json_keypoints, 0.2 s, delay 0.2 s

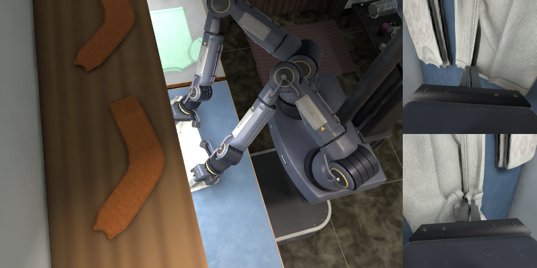R 536 -217 35, 56 9 -82, 81 13 57, 4. L 505 31 29, 58 8 -81, -81 -11 -58, 2. Base. Camera 692 483 1450, -18 -41 -90, -96 27 7
{"right": {"points": [468.8, -228.0, 133.3, 526.5, -218.3, 27.8, 546.3, -215.0, 41.8]}, "left": {"points": [435.6, 21.4, 126.9, 495.8, 29.5, 22.8, 513.8, 31.9, 35.8]}, "base": [0.0, 0.0, 0.000]}

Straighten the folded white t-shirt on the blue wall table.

{"right": {"points": [467.5, -229.1, 131.9, 517.6, -220.3, 21.0, 553.4, -214.3, 46.5]}, "left": {"points": [435.1, 22.2, 126.0, 487.5, 29.3, 16.2, 521.6, 33.9, 40.9]}, "base": [0.1, 0.2, 0.000]}
